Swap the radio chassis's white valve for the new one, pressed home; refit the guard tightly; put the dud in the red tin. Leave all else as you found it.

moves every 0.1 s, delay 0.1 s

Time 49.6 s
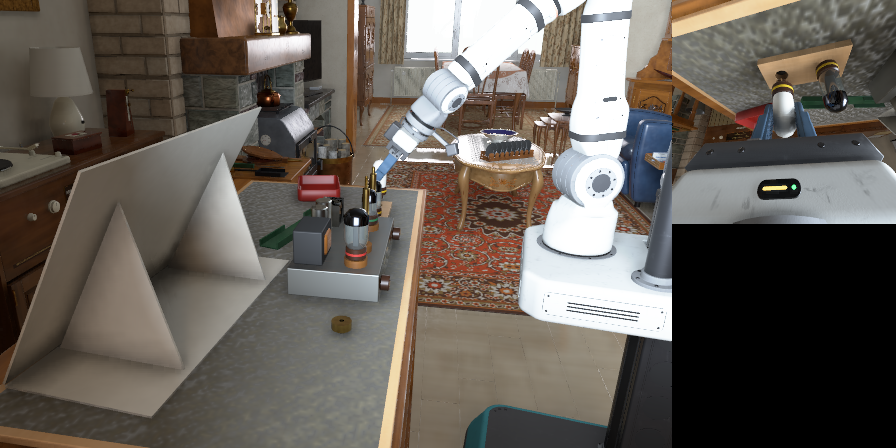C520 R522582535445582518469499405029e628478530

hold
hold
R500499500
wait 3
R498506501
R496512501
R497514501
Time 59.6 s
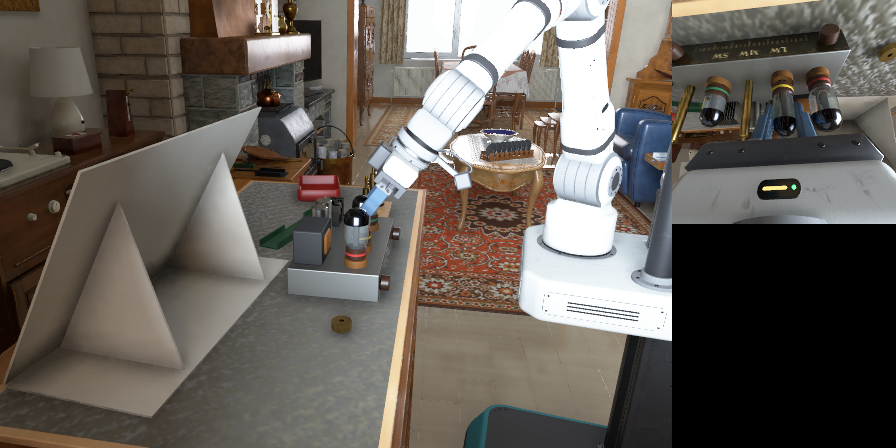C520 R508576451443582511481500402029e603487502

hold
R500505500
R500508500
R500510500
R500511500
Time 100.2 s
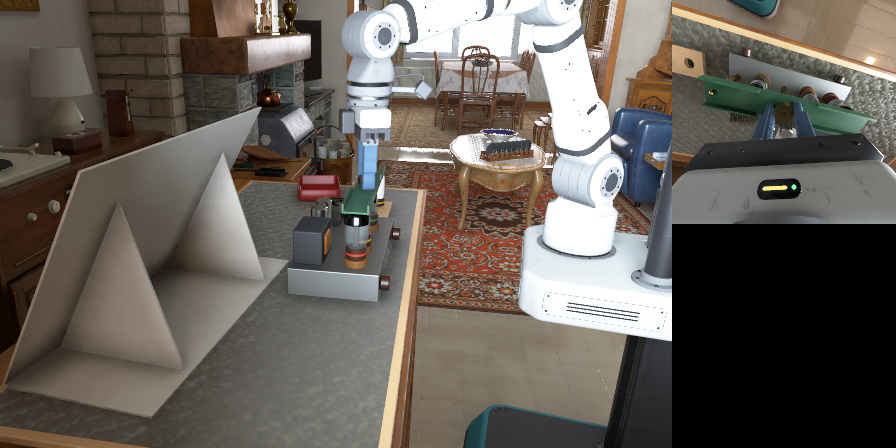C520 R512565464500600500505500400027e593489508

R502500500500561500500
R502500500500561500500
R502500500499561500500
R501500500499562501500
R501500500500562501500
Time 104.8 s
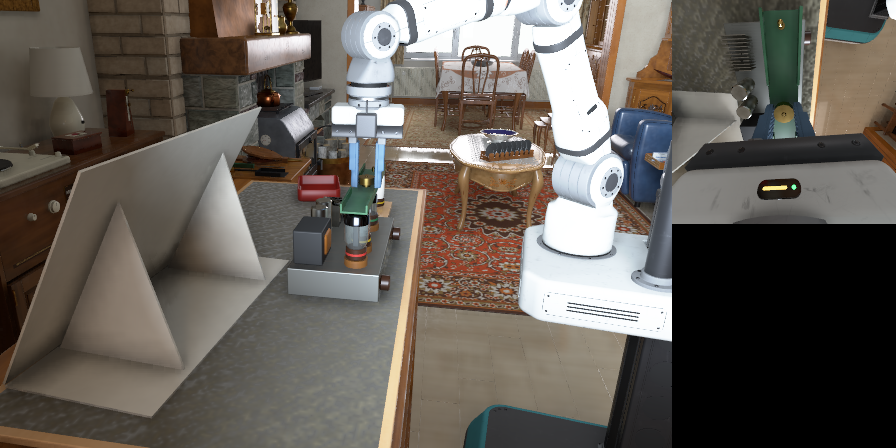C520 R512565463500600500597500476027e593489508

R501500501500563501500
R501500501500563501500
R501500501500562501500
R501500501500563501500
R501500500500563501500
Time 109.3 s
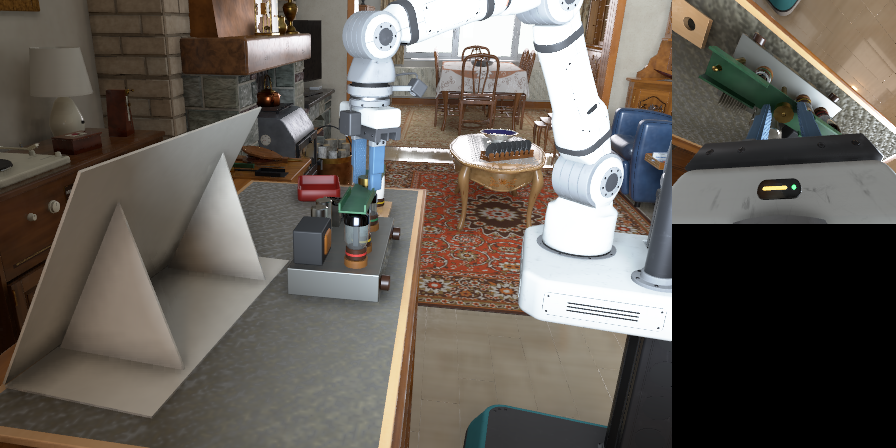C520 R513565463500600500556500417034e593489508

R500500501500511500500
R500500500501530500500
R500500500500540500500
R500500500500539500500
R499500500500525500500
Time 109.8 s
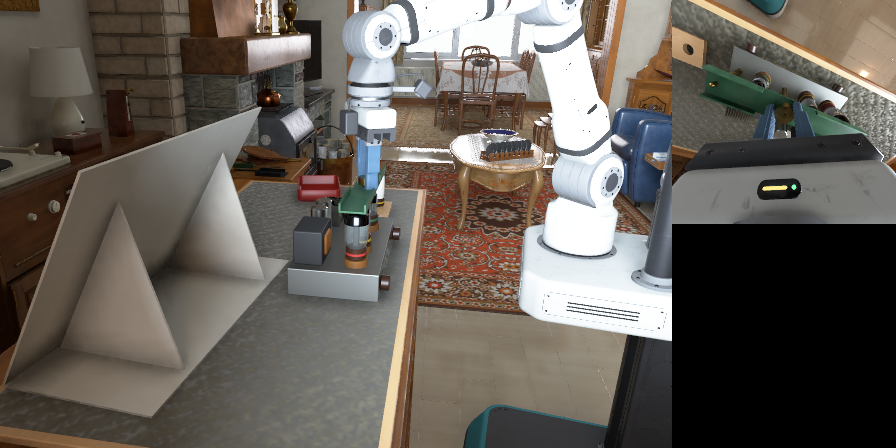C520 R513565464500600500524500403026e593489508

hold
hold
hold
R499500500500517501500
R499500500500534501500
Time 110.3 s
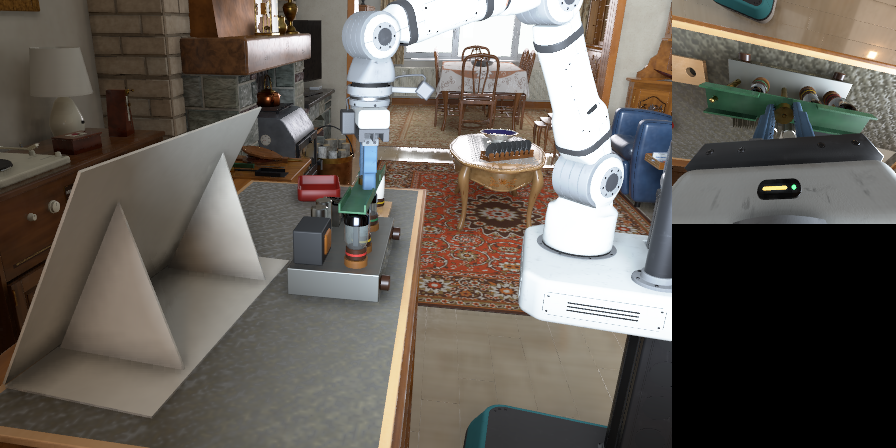C520 R513565464500600500507500400026e593489508

R499500500501542500500
R499500501500540501500
R500500501500526501500
hold
R500500501
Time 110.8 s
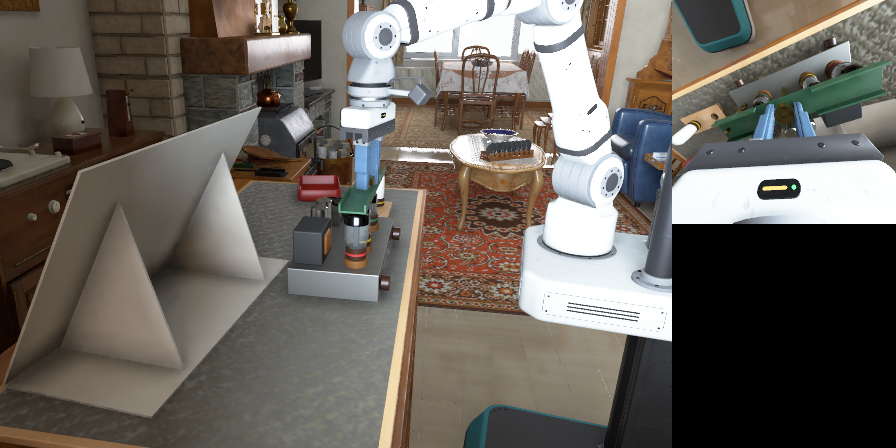C520 R513565463500600500452500412027e593489508

hold
R500500501500504500500
R500500501500520500500
R500500501500538500500
R500500501500547500500
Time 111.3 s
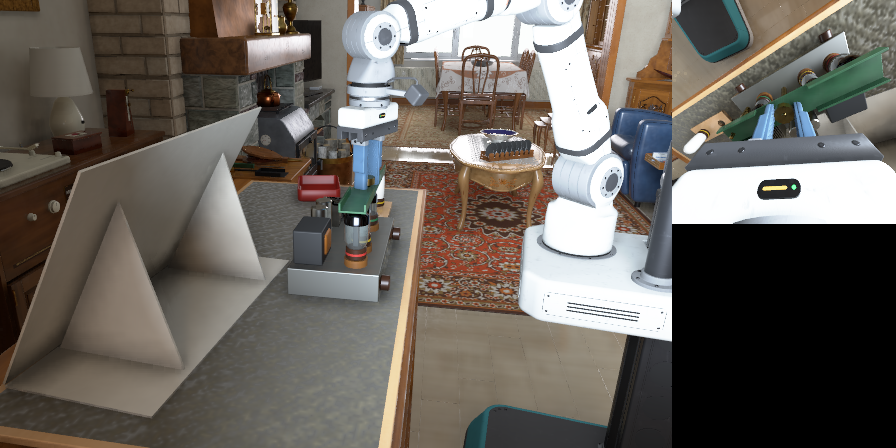C520 R513565463500600500437500422028e593489508

R501500500500546500500
R501500500500530500500
hold
hold
hold
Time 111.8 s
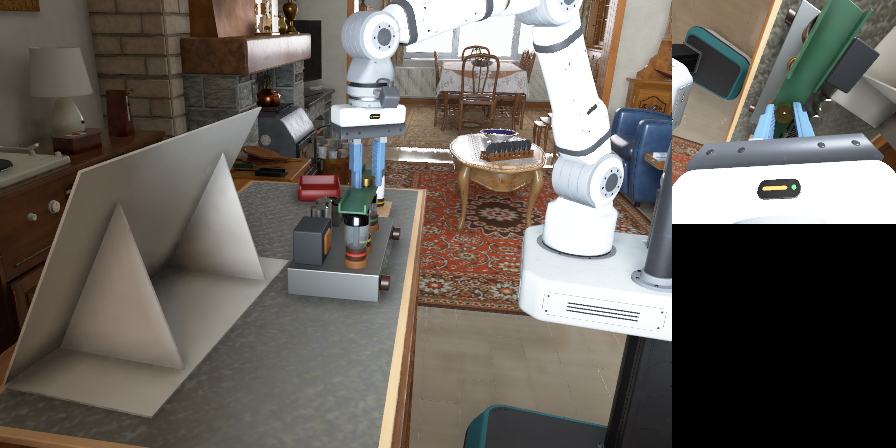C520 R513565464500600500407500463026e593489508

R501500500500501500515
hold
hold
hold
R500494502
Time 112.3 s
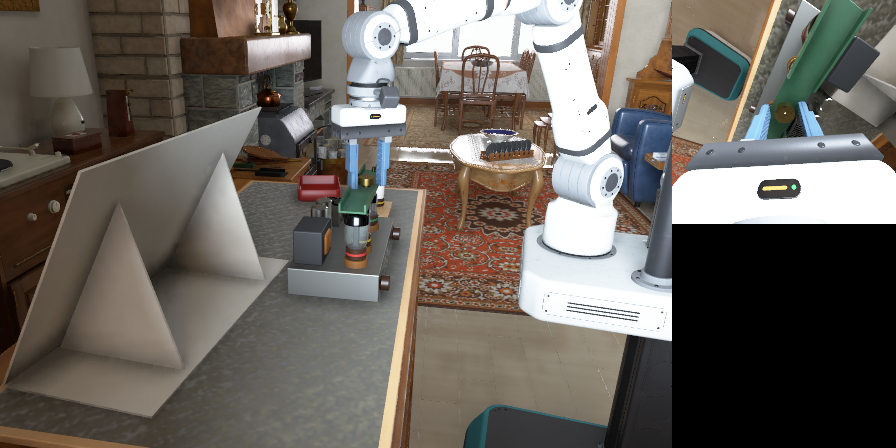C520 R513565464500600500407500464041e593489508

R501484504
R505477513501498502500
R510477528502495505500
R514482542503489508500
R516489548505484512500
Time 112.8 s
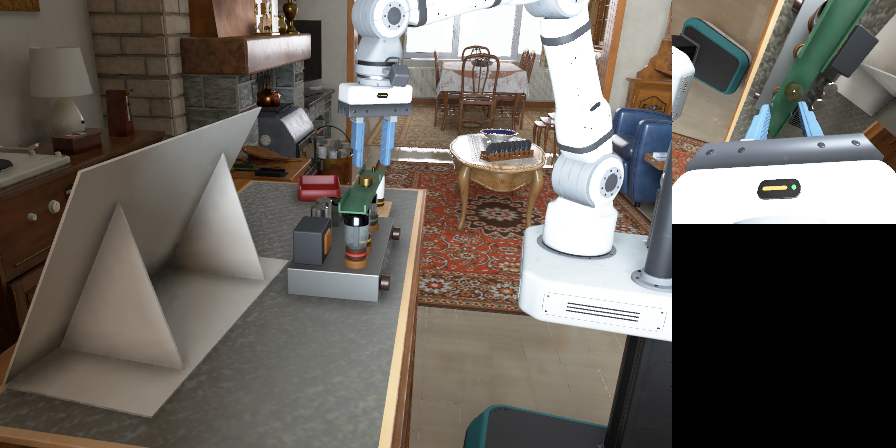C520 R515557472496600501409496460041e598486512

R517497550508480514508
R517503549510479515500
R516509549512479515500
R516513548513479514500
R515517547514479514500
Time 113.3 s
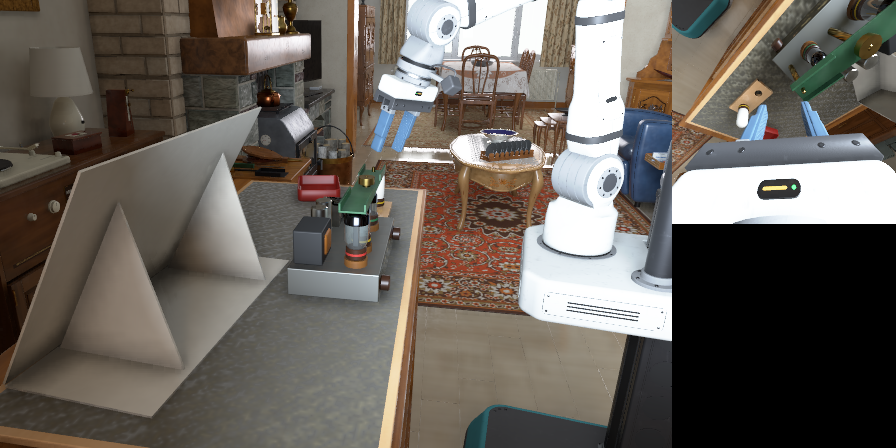C520 R524558498468594510432485428049e623478526

R514519547515480514500
R512521546516482513500
R510523544516484512500
R508523539513487510500
R505521533509491506500
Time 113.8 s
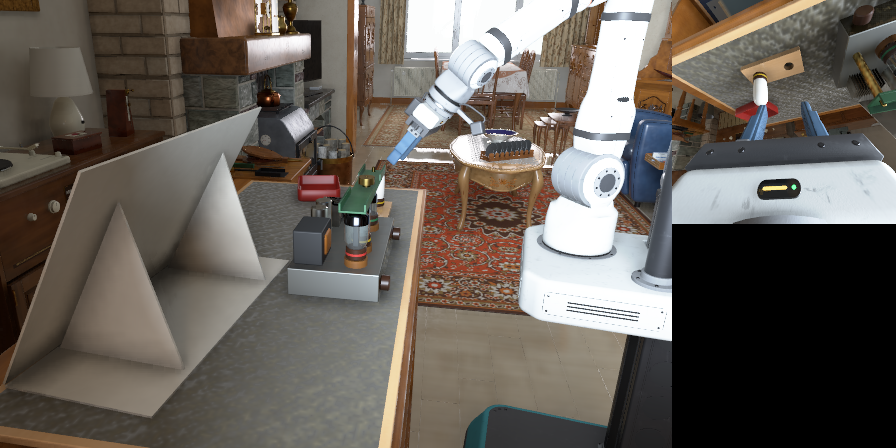C520 R531569521443580519462495407049e642478533

R502516526506495503500
R500512518
R499507511501500501500
R499503506
hold
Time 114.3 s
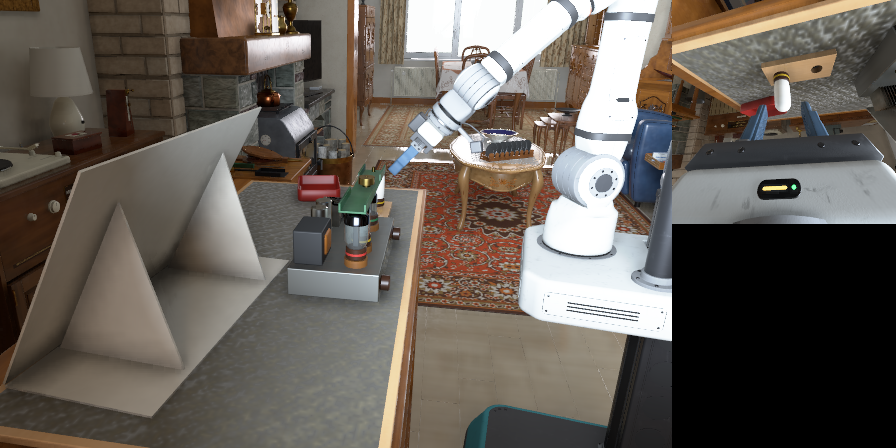C520 R531575532438575520469500405049e644478532

hold
hold
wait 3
R494507502
R489514504
R487516505
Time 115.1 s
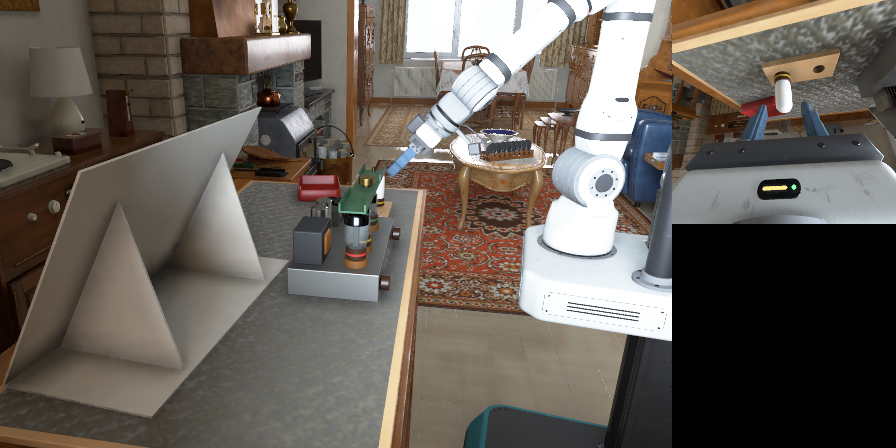C520 R530577533438575520469500405049e642478532

R490512504
R492509502
R492510502
R492510503
R492510503
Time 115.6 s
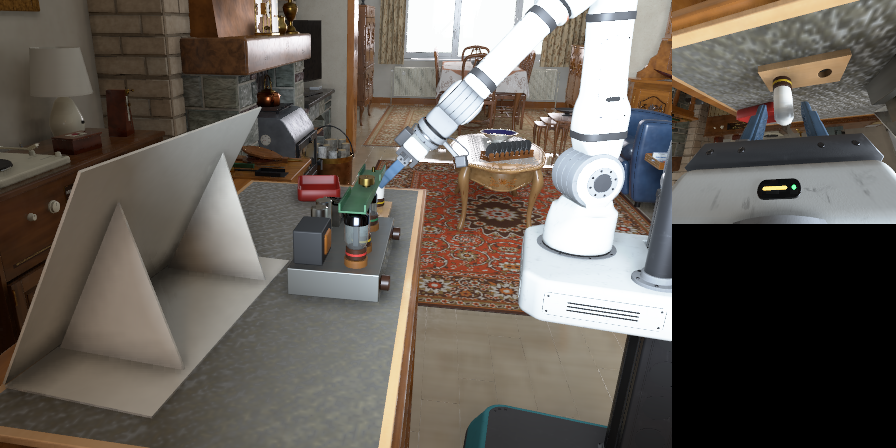C520 R525584534438576520469500405049e631477530

R492509502
R493508502
R496505502
hold
hold
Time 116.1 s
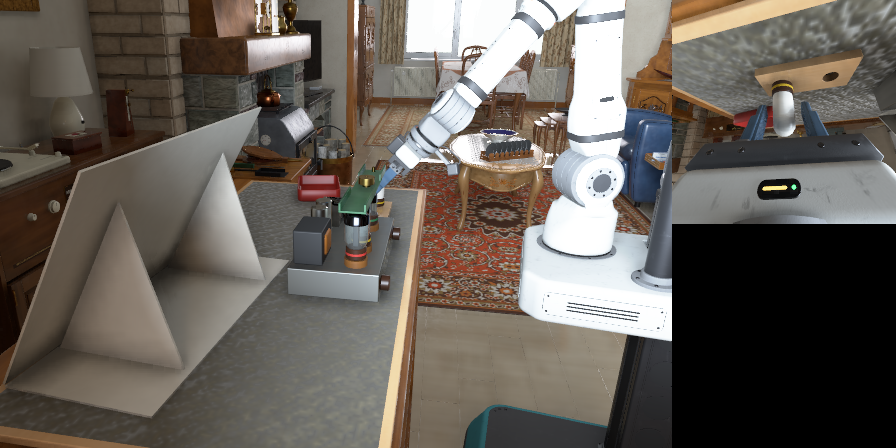C520 R522588535438576520469500405049e624478530

R500499500500500500471
hold
hold
hold
hold
hold
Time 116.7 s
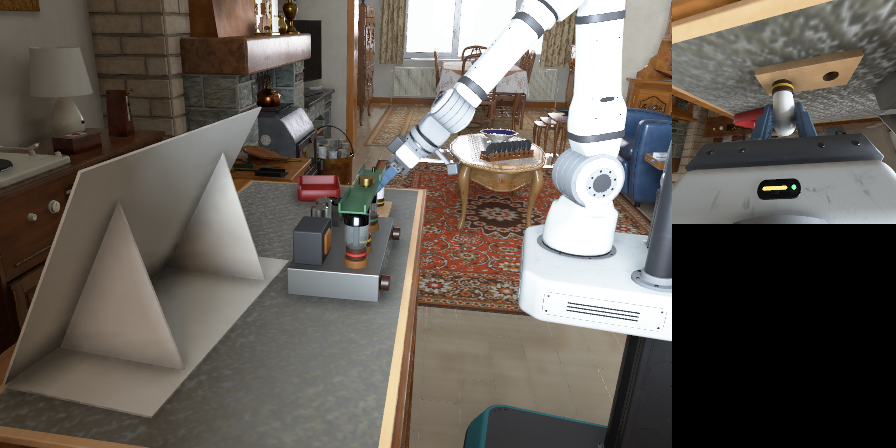C520 R522587535438576520469500405029e624478530

R500499500
R500492500
R500485500
R500482500
R500485500
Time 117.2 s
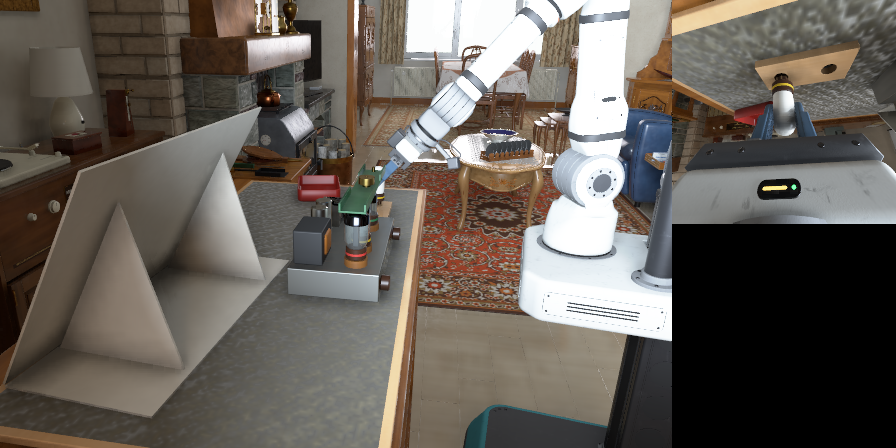C520 R522583535438576520469500405029e627478530

R500491500
hold
hold
hold
R493495507497501498500
R487491514493503497500
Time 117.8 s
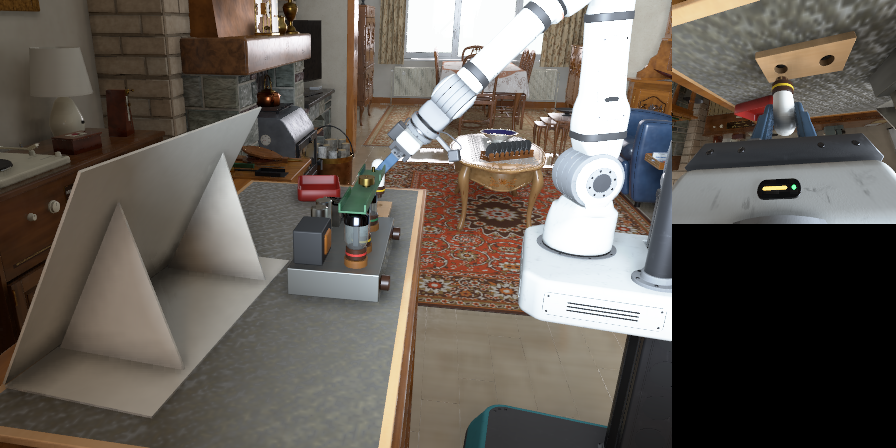C520 R522580535438576520469500405029e630477530

R486493515489505496500
R489496511487505496500
R490497509486506495500
R490499509484507493500
R490501509482508492500
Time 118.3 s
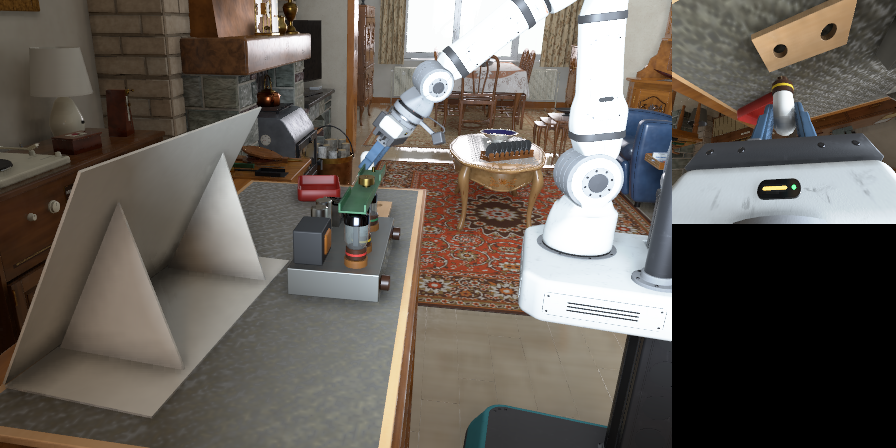C520 R515577542444583510460484410029e626478531

R490501508481508492500
R490501508481508491500
R489501509482509490500
R489502510483510489500
R490502509483510489500
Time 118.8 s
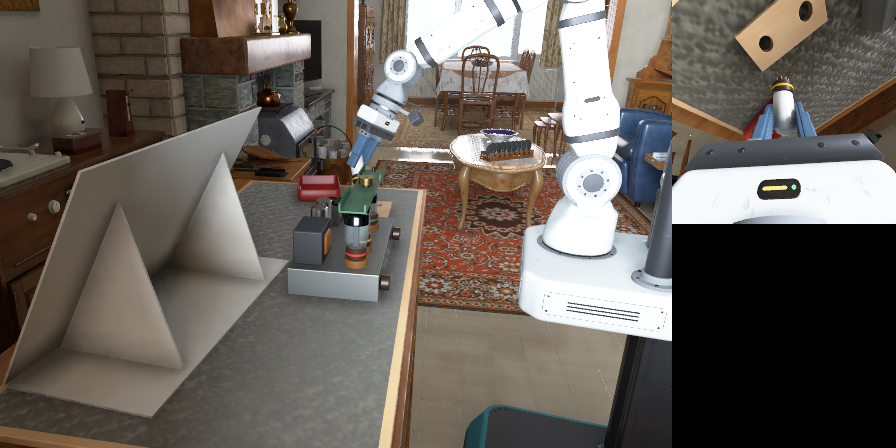C520 R511578546457590491446466423029e614480535

R490502509483509489500
R490502510483509488500
R490503510484510487500
R491503509485510487500
R491503509485509486500
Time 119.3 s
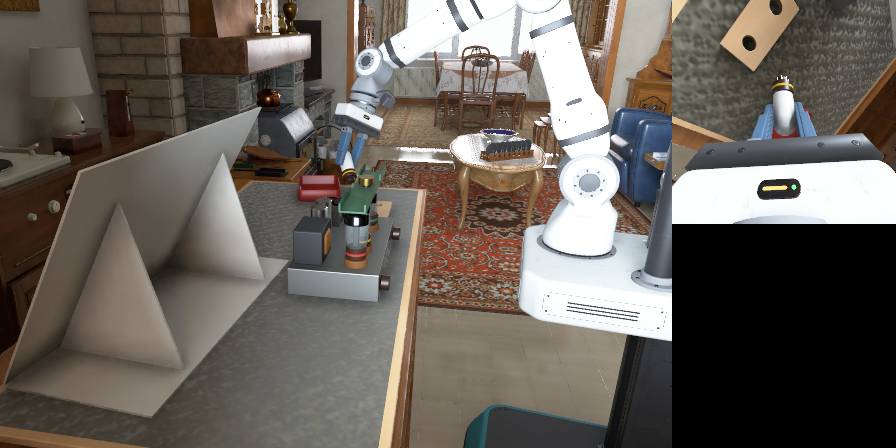C520 R504579551474591467424459449029e599485543

R490503510485509486500
R490504510486509485500
R491503509486509485500
R490503509487508484500
R490504510487508484500
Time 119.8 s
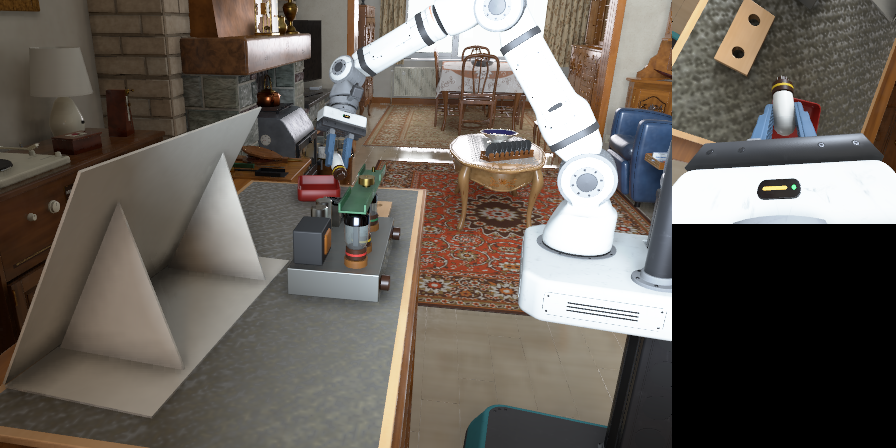C520 R499581556490584446408471473029e584494553

R489505510487508484500
R488506512488508484500
R487508514490506485500
R488509512493504490500
R491507508496502495500
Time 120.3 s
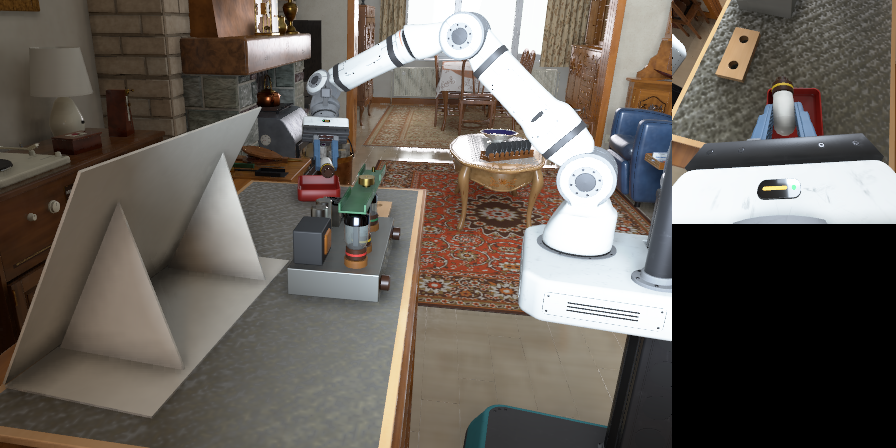C520 R493583562504571430401495489029e569510564

R495504505
hold
R499501501
hold
R500500500500500499500
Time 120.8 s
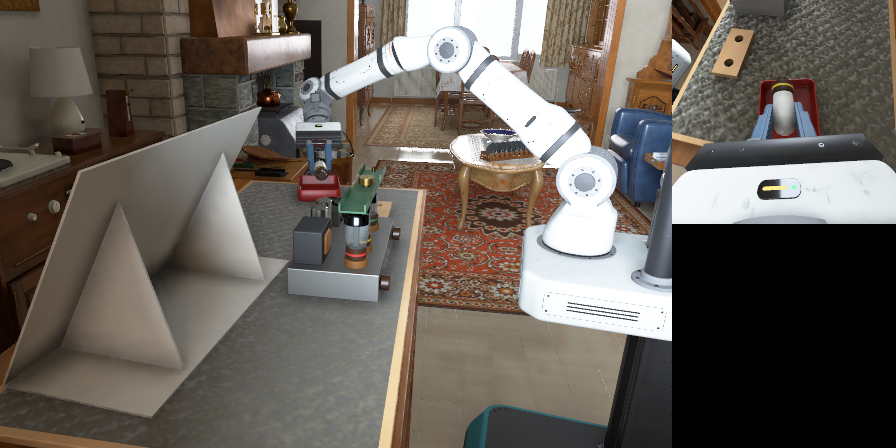C520 R490586565506568427400499491029e565515567

hold
hold
R499507500500503500500
R498514501500506500500
R499517502500506500500
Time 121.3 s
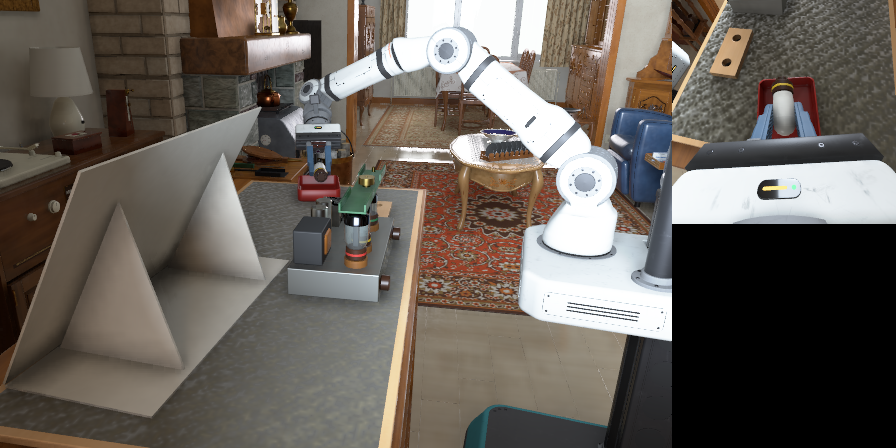C520 R490587565506568427400500493029e565515567

R500514501
R500512500500501501500
R500511500
R500510500
R500509500
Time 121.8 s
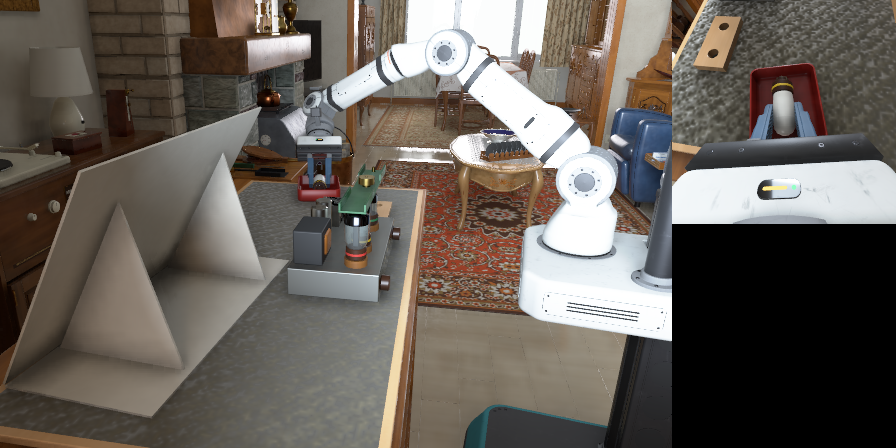C520 R490595566501568427400500498029e564517569

hold
hold
hold
R500504500502500499514
hold
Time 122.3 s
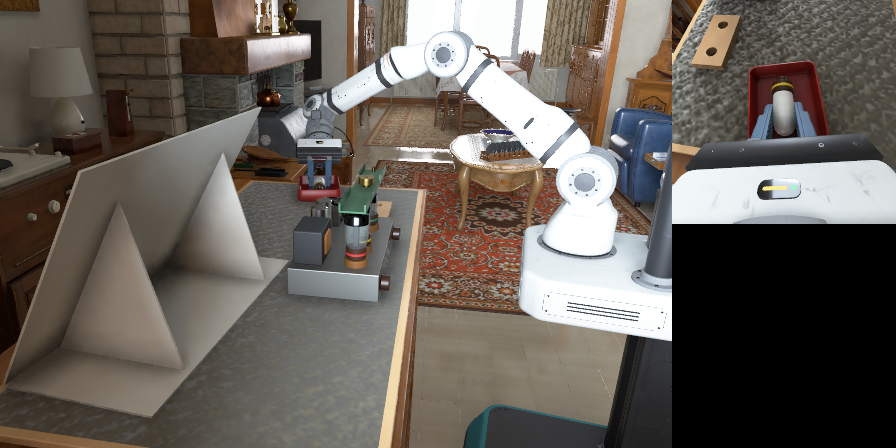C520 R490596565501567426400499498029e564518569

hold
R501501499501500500500
R501500500
R500493503
R500484507
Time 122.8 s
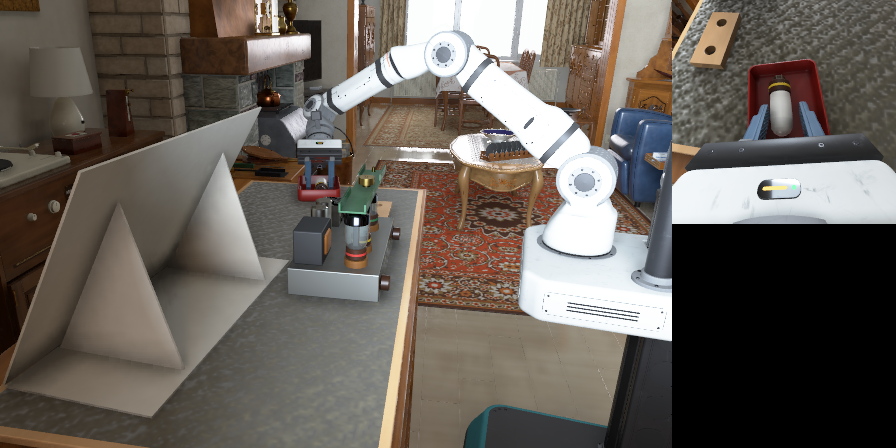C520 R490596566501568427400500498043e564517569

R501477510
R504475511501500500537
R511472513505500500500
R518468515508500500500
R524467515509500500500
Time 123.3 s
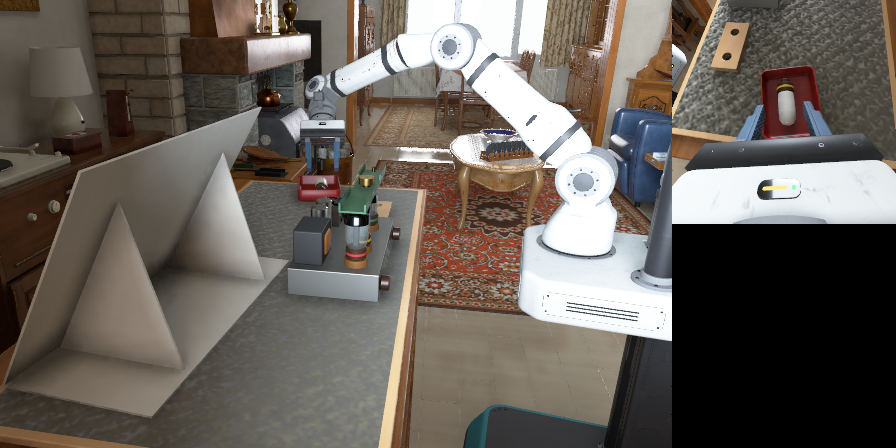C520 R493584571501571430400500498060e568513569

R525469514509500500500
R522473512508500500500
R519478510507500500500
R514485508
R509489505502500500500
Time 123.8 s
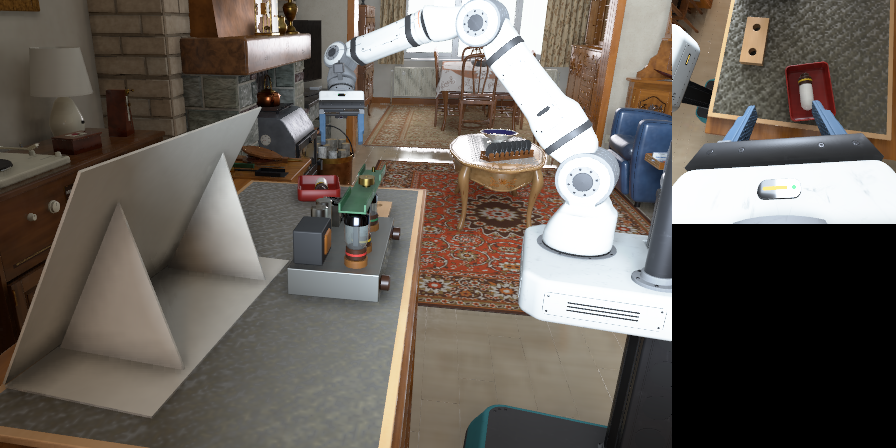C520 R504570578501580441400500499080e580501565

R504494503
hold
R500500500
hold
hold
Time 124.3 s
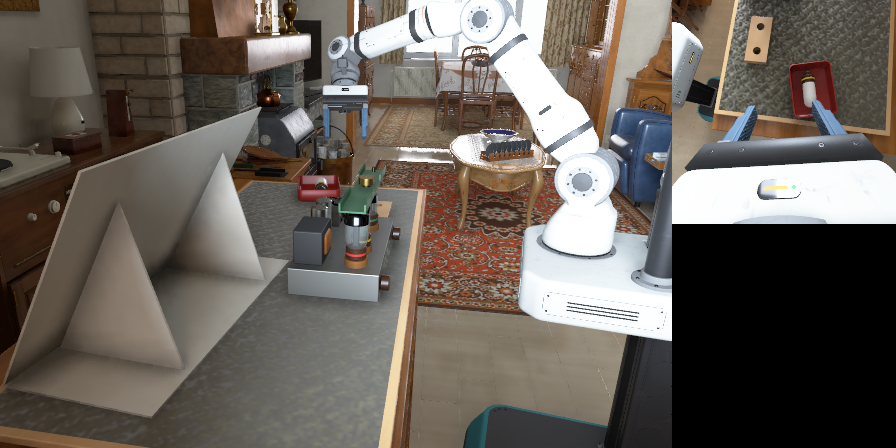C520 R506568579501581441400500499080e582499565

hold
hold
hold
hold
hold
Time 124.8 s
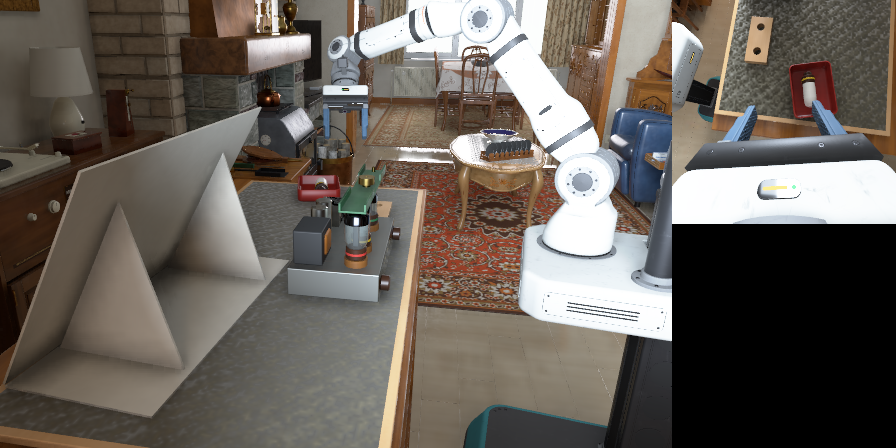C520 R506568579501581441400500499080e582499565

hold
hold
hold
hold
hold
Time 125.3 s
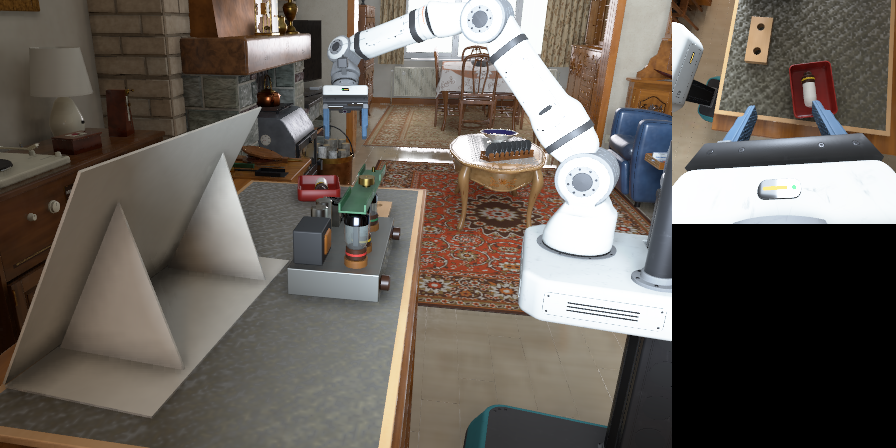C520 R506568579501581441400500499080e582499565

done
